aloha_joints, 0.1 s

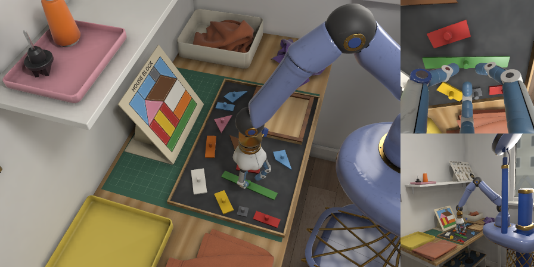R joints -28 38 3 112 -4 30 -117, 432 214 59, 0 0 -100, -87 50 0, 31, tips 0 -24 147, 20 12 147, -20 12 147. Torso joints 529. Base. Camera 134 822 1092, 38 -51 -77, -85 -52 -8
[-0.481, 0.664, 0.050, 1.952, -0.064, 0.531, -2.044, 0.22, 0.000, -0.024, 0.147, 0.020, 0.012, 0.147, -0.020, 0.012, 0.147, 0.529, 0.000, 0.000, 0.000]

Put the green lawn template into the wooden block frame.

[-0.479, 0.673, 0.050, 1.949, -0.065, 0.525, -2.044, 0.10, 0.000, -0.016, 0.144, 0.009, 0.006, 0.142, -0.009, 0.006, 0.142, 0.529, 0.000, 0.000, 0.000]
